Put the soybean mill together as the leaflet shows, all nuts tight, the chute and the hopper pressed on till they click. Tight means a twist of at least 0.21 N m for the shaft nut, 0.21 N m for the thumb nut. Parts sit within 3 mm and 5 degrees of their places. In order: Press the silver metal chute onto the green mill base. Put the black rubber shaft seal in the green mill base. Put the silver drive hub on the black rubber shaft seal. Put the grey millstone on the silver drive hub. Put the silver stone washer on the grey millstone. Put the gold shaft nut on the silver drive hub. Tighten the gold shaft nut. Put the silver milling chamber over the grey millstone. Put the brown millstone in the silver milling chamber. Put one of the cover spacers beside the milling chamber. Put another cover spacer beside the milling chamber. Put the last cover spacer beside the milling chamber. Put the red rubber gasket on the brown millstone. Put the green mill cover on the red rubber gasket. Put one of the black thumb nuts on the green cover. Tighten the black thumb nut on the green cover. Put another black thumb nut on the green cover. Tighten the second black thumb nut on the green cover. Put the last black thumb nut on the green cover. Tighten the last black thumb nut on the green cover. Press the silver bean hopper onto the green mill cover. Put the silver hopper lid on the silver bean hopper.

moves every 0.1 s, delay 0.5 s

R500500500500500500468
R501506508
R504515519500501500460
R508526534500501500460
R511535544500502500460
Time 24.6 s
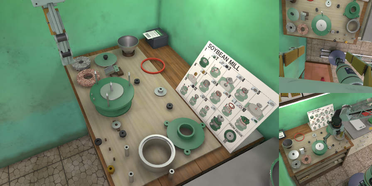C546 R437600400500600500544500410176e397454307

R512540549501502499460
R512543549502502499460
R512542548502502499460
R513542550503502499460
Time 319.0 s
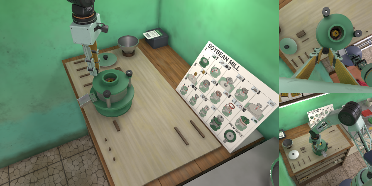C546 R448659447500600500474500404029e408479389

R500500501501543500500
R501500501500542500500
R501500501499542500500
R501500500500542500500
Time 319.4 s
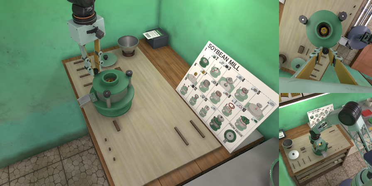C546 R448659447500600500423500437029e408479389

R500500500501535499514
R500500500501519499511
R500500500500506500500
hold
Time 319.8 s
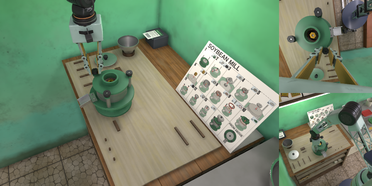C546 R448659447500600500400500494029e408479389

hold
hold
hold
hold
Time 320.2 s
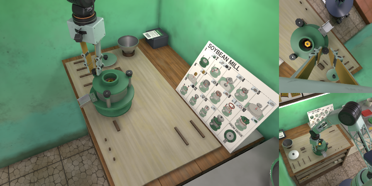C546 R448659447500600500409500541039e408479389

R500500500500483500500
R501500500500467500500
R500500500500459500500
R500500501500458500500
R499500501500458500500
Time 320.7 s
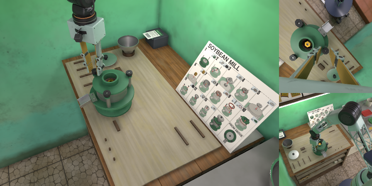C546 R448659447500600500409500541040e408479389

R500500500500459500500
R500500499500459500500
R501500500500459500500
R500500500500458500500
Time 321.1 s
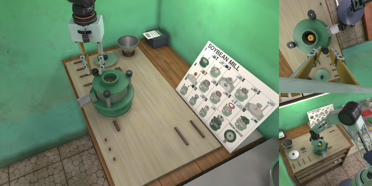C546 R448659447500600500400500496040e408479389

R500500500500458500500
R500500500500458500500
R500500500500458500500
R500500500500458500500
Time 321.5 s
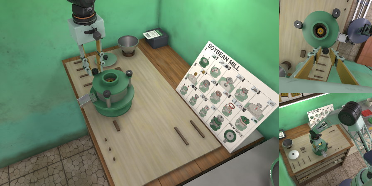C546 R448659447500600500421500439040e408479389

R500500500500459500500
R500500500500459500500
R500500500500459500500
R500499499500459500500
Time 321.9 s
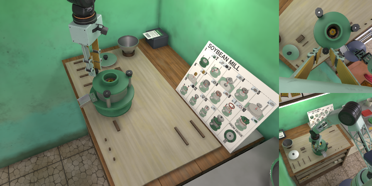C546 R448659447500600500471500404040e408479389

R500500500500458500500
R500500500499458500500
R500500500500459499500
R500500500500460499500
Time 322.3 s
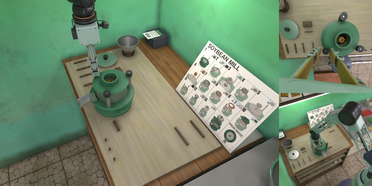C546 R448659447500600500532500405040e408479389

R499500499500460500500
R500501500500459500500
R500501500500459500500
R500500500500460500500
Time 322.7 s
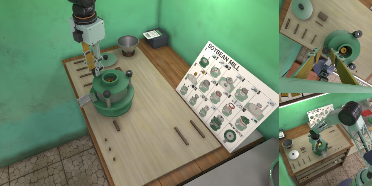C546 R448659446500600500581500441040e409479389

R500500500499460500500
R500500500500459500500
R500500500500459500500
R500499500500460500500
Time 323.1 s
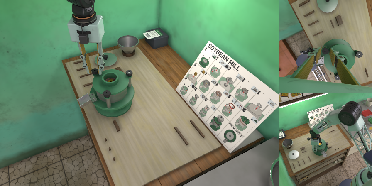C546 R448659446500600500600500497040e408479389

R500499501500460500500
R500500501500459500500
R500500500500459500500
R500500500500458500500
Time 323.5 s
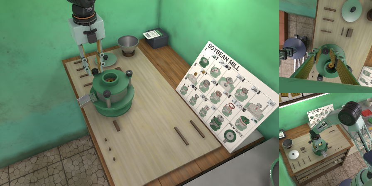C546 R448659446500600500584500555040e408479389

R500500500500458500500
R501501500500459500500
R501500500500463500475
R500500500500477500500
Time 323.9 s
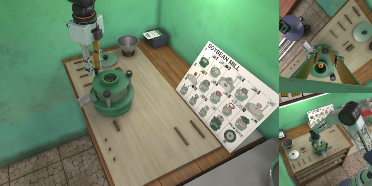C546 R448659447500600500538500593040e408479389

R500500500500491500500
R500500500
hold
hold
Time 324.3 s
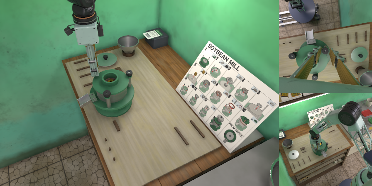C546 R448659447500600500478500598040e408479389

hold
hold
R500500500501517500500
R500500500501534500500
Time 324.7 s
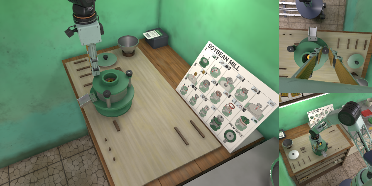C546 R448659447500600499464501593029e408479389

R499500500501541500500
R500500501500542500500
R500500501500542500500
R500500501500542500500
R500500501500541500500
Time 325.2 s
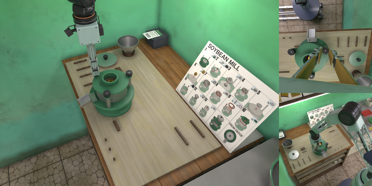C546 R448659447500600500480500598029e409479389

R500500501500540500500
R500500501501540500500
R500500501501541500500
R500500502500541500500
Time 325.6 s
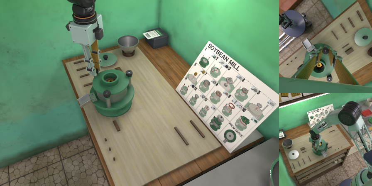C546 R448659446500600500541500591029e409479389

R500500502500541500500
R500500502500541500500
R500500501501541499500
R500500501501542499500
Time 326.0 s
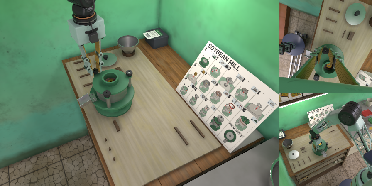C546 R448659446500600500585500552029e408479389

R500500501501542500500
R501500501500541500500
R501500501500541500500
R500500501500541500500
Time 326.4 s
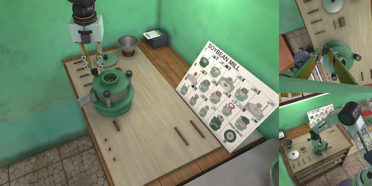C546 R448659446500600499600500494029e408479389

R500500501500542500500
R501500501500542500500
R501500501500541500500
R500500501500541500500
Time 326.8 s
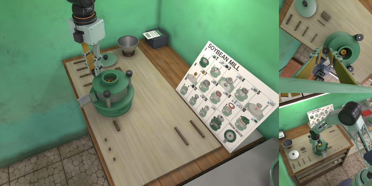C546 R448659446500600500578500438029e408479389

R500500501500541500500
R501500501500542500500
R501500500500542500500
R500500500500541500500
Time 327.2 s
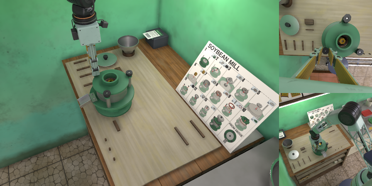C546 R448659446500600500527500404028e408479389

R500500500500540500500
R500500500500540500500
R500500500500541499500
R500500500500541499500
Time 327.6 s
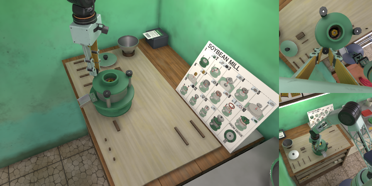C546 R448659447500600500467500406028e409479389

R500500500500541500500
R500500500501540500500
R500500500501541499500
R500500500500542500500
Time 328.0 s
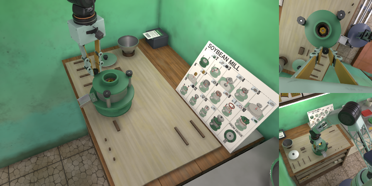C546 R448659447500600500419500441028e409479389

R500500500500538500515
R500500500500524500511
R500501500500509500500
hold
